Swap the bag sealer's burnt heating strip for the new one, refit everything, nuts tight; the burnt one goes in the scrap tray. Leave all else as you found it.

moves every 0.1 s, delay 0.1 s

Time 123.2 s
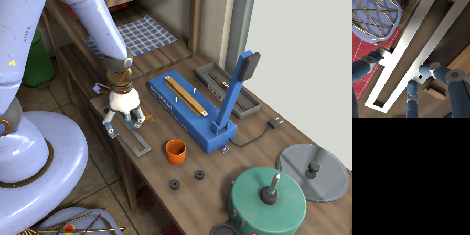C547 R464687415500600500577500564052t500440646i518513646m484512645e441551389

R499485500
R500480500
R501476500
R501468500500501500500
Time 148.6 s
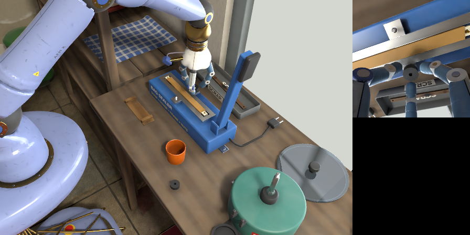C547 R516668440500600500513500599034t500475646i521512646m478512646e462568392

R499500499501441500500
R500500500501441499500
R500499500501441499500
R500500500500442499500
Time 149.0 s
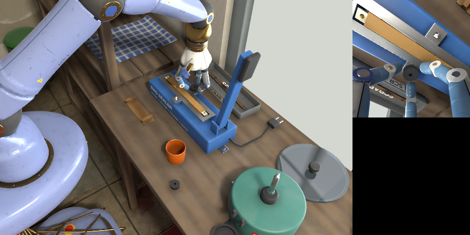C547 R516668439500600500430500572034t500475646i521512646m478512646e466569387

R500500500501442499500
R500499500501442499500
R500500499501442499500
R500500500501441499500
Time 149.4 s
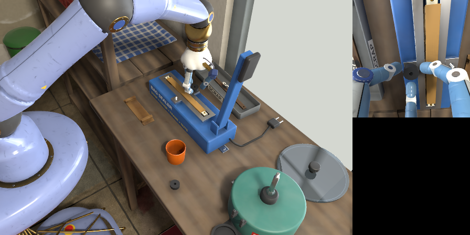C547 R516668439500600500400500491034t500475646i521512646m478512646e470572381

R500500500501445499500
R500500499500466499500
R500500499500488500500
hold
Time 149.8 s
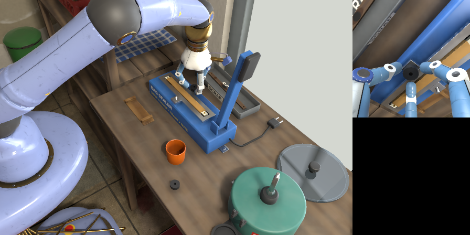C547 R516669439500600500432500426034t500475646i521512646m478512646e473575377

hold
R500501500t500501500i498499500m502499500
R500503501t500507500i493496500m507496500
Rt500511500i491495500m509495500
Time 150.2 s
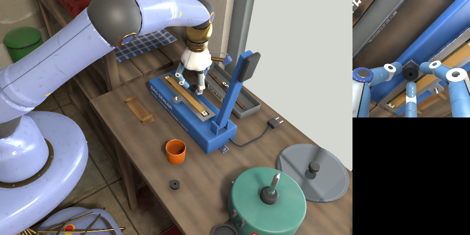C547 R516669439500600500434500425032t500475646i520512646m479512646e473575377

R500500500500504500500t500501500i498499499m502499499
R500499499500525500500t500504498i493496496m507496496
R500500500499548501500t500509495i487492492m513493493
R499500500499557501500t500513494i484492492m515491492
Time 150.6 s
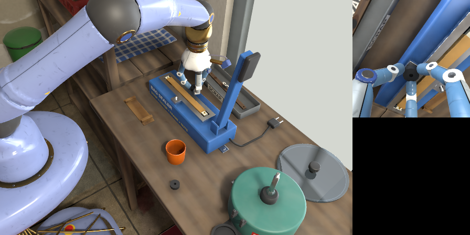C547 R516670439500600500416500445022t500480646i516508646m484510646e472575378

R499499501499558501500t500511495
R499499500499559501500m512490493
R500499500499559501500i485495493
R500500500499559501500
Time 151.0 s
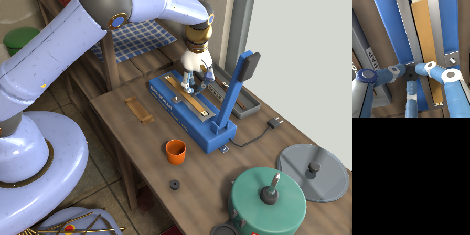C547 R516669439500600500405500531020t500481645i516507645m485510645e468571383

R500500500499559501500e493496510
R500499500499558500500
R500500500499558501500
R500500500499559501500i485496493m512489493
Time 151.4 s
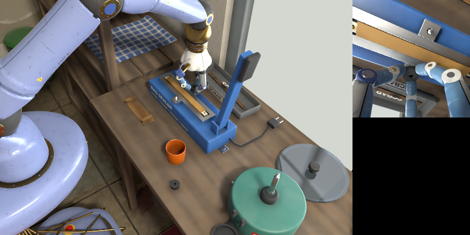C547 R516669439500600500464500593020t500481645i516507645m484510645e465569388

R500499500499559501500
R500500500499559501500
R500500500499559500500
R500500499499559500500
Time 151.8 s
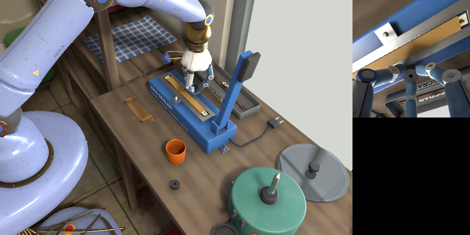C547 R516669440500600500551500586020t500481645i515508645m484509646e461568394

R500500499499558501500
R500500499499559501500
R499500499499559500500
R499500499500559500500
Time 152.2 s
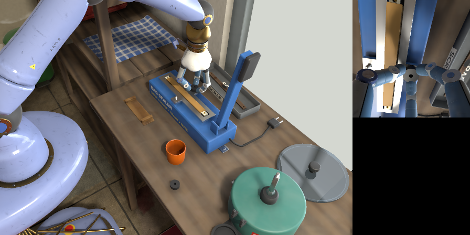C547 R516669440500600500599500513020t500481645i515508646m484509646e457568400

R499500499500559501500
R499500499499558501500
R499500499499558501500
R499500499499559500500
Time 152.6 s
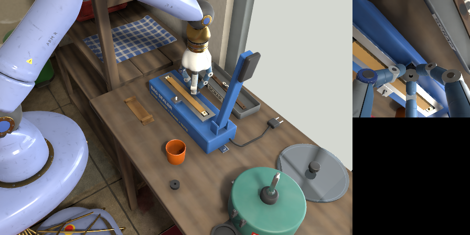C547 R516669440500600500572500431020t500481645i515508646m484509646e453568406

R498500499499559500500
R498499500499559501500
R499500500499559501500
R499500500499558500500
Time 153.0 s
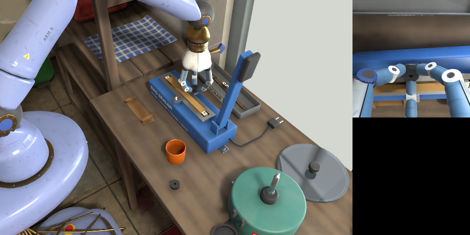C547 R516669440500600500491500400020t500481645i515508646m484509646e449570412

R499499500499558500500
R499499500499559500500
R499499500499555500500
R499499500500534500500i485496493m513489492
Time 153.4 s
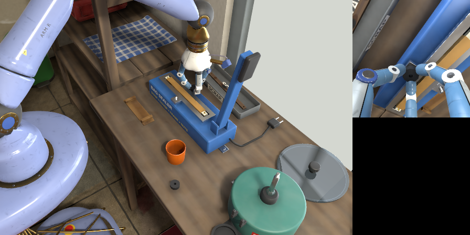C547 R516669440500600500417500444020t500481645i515508646m484509646e446573417

R499499501500512500500
hold
hold
Rt500508497i488497495m510492495
R499497500t500503499i496499499m503497499
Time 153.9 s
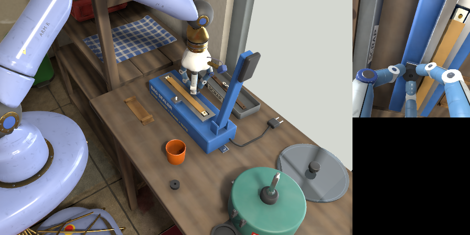C547 R516669440500600500407500463020t500481645i515509646m484509646e444574419

Rt500499500i501500500m499500500
R500498501500495500500i501501500m499501500
R500498501500475500500t500499499i501501499m498501499
R500499500501455500500t500498499i501501499
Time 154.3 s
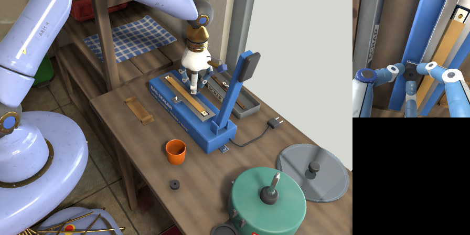C547 R516668440500600500408500460024t500479646i517509647m483510646e444573419

R499500499501446500500t500497500i501501499m498501500
R500499499500444500500t500499500
R500499500500444500500i501500500
R500500500501444500500t500500501i502501500m499501500
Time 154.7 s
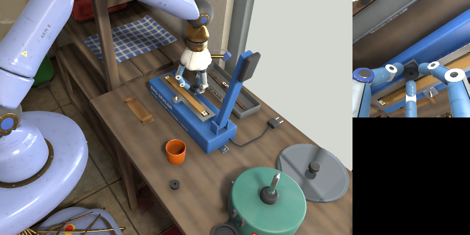C547 R516668440500600500461500408028t500477645i518511646m481510646e447571414

R500500500501443500500t500499501i502501501m498501501
R500500500501444500500t500498501i502501501m498502501
R500499500501444500500i502501501
R500499499501445500500m499501500
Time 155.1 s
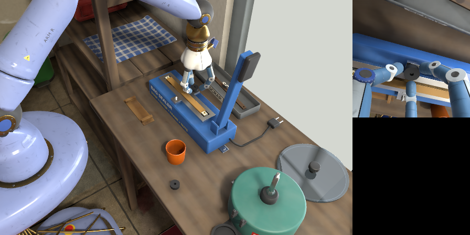C547 R516668440500600500544500410031t500477646i520512646m479511646e451569409

R500500500501445500500t500499500
R500500500501444500500
R500500500501444500500
R500500500501444500500
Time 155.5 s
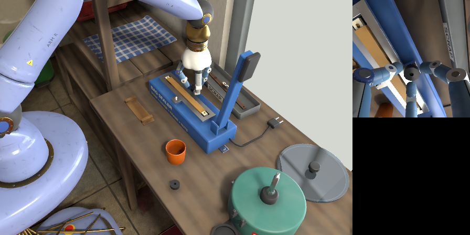C547 R516668440500600500597500475033t500475646i521512647m479512647e454567403

R500500500501444500500
R500499500501444499500
R500499500501444499500
R500500500501444500500
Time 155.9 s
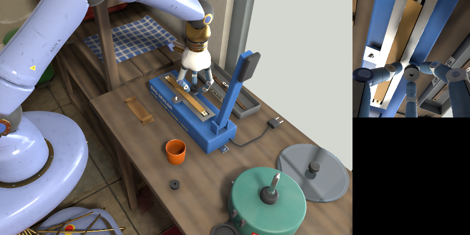C547 R516668440500600500583500556034t500475646i521512647m479512647e458567398

R500500500500444500500
R500500500500445499500
R499500500501445499500
R499500500501444500500
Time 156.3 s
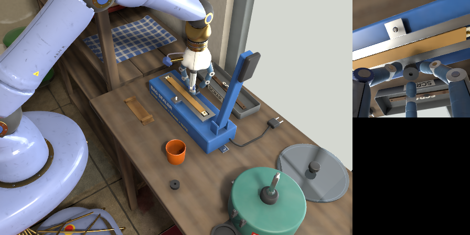C547 R516668439501600500512500599034t500475646i521512647m479512647e461568393

R500500500500444500500
R500500500500445500500
R500499500501444499500
R500500499501448499500
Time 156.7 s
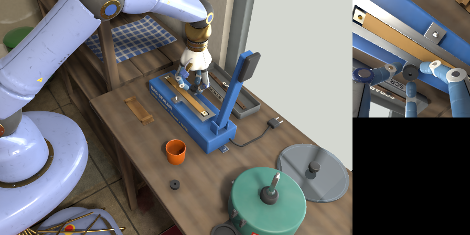C547 R516669439500600500433500574034t500475646i521512647m479512647e465569388

R500500499501468500500
hold
R500499500500499500500
R500500500
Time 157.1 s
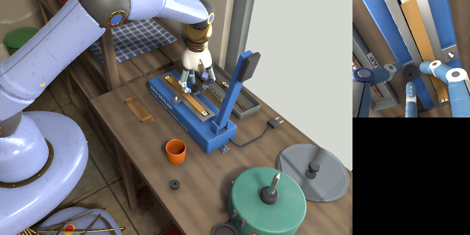C547 R516669439500600500405500533034t500475646i521512647m479512647e468571384

Rt500502500i497499500m502499500
R500501500t500508500i493496500m507496500
R500501500t500502500i498499500m502499500
R500501500t500505498i493496497m507496497
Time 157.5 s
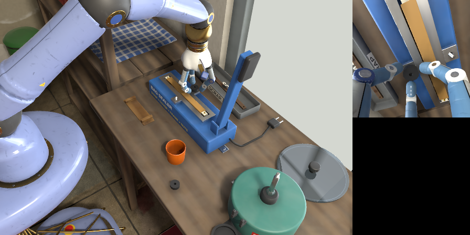C547 R516669439500600500406500533029t500478647i519511647m480511647e468571384

R500500500500504500500t500509496i488493494m512493494
R499500500500523500500t500513494i484491491m516491491
R499500500499544500500t500511495i486492492m514491492
R500500501499553501500
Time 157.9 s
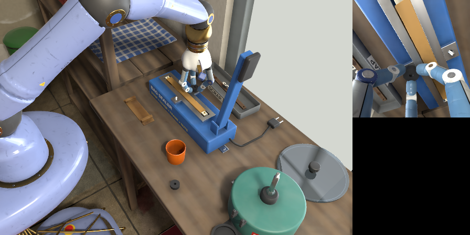C547 R516669439500600500412500547021t500481646i516508645m484510645e467570385

R500499501500555501500i486494493
R500499500500556501500m513491493
R500499500499555501500i485495493
R500500500499555501500
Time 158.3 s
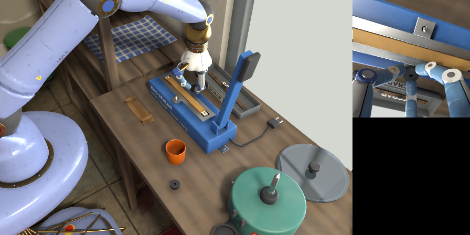C547 R516669439500600501475499597020t500481645i516508645m485510645e463568390

R500500500499555500500
R500499500499555500500
R500499500499555501500
R500500500499555501500
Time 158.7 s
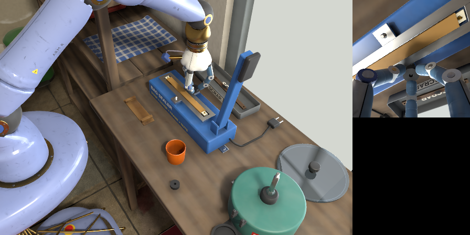C547 R516669440500600500555500583020t500481645i516508645m484510645e459567396

R500500500499555500500e494500509
R499499500500555500500
R499499499500556500500
R499500499499555501500
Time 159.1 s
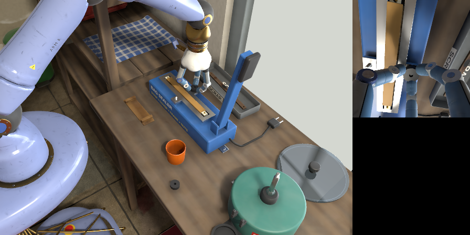C547 R516669440500600500599500515020t500481645i516508645m484510645e456567400

R500500500499555501500
R500499500499555500500i484495493m512489493
R499499499499555500500
R499500499499555500500
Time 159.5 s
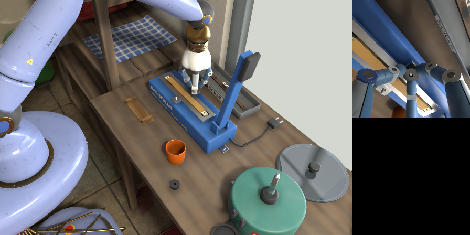C547 R516669440500600500576500435020t500482645i516508646m484510645e453568406

R499500499500555500500
R499499500500555500500
R499499500499555501500
R499500500499555501500
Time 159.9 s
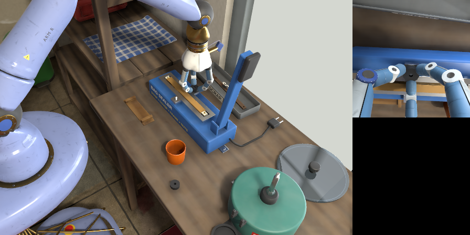C547 R516669440501600501503501400020t500481645i515509646m484509645e449569411

R499499500499551500500
R499499500500532500500
R499500500500511500500
hold
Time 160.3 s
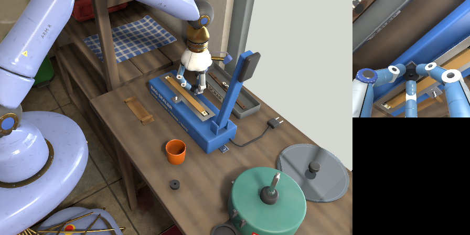C547 R516669440500600500438500421020t500481645i515509646m484509646e447572416

hold
R499498501t500505498i492498497m507495497
R499497501t500501500i499500500m501500500
Rt500499500i501500500m499500500
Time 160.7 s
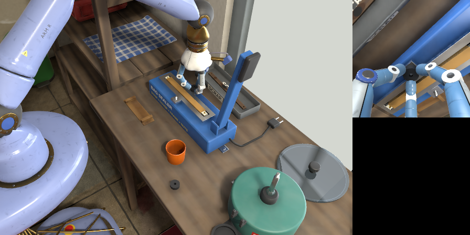C547 R516668440500600500437500422021t500481646i515509646m484509646e446572416

R499498500t500498500i501501500m498500500
Rt500498499i501501499m498500499
R500498500t500497500i501501499m497501500
R500491500500498500500t500492500i508505499m493504500
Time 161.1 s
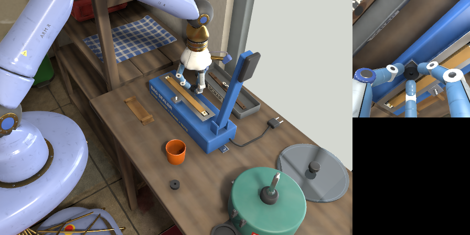C547 R516668440500600500438500422026t500479646i518510646m482510646e446571416

R499483497500494500500t500493501i508505500m493505501
R495483489500486500500
R491487479500478500500t500498501
R486492467500470500500
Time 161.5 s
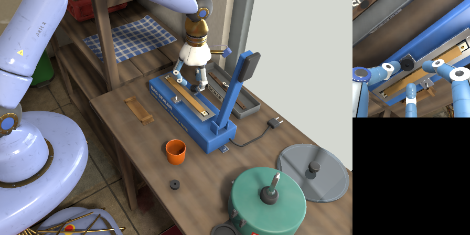C547 R514662437500600500450500413042t500471646i525515646m475514646e445568413

R481496458500463500500t500499500
R477498451500458500500
R476499447500454500500
R479499445500453501500
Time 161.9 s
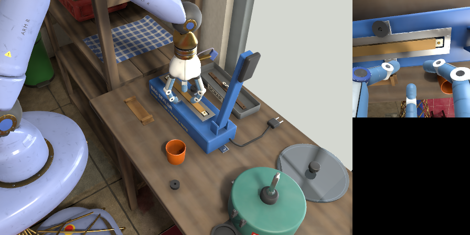C547 R506661417501600501506501400043t500470647i526515646m475515646e440556400

R484499443499453501500
R491499442499453500500
R497500441500453500500
R501500440500453500500
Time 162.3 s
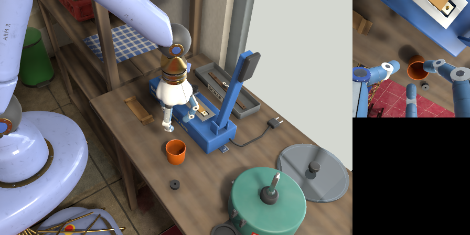C547 R500661392501600501570500429043t500470647i526515646m475515646e437547384

R502501441499453500500
R501506443499453500500
R501514449500453500500
R501527468500458500500
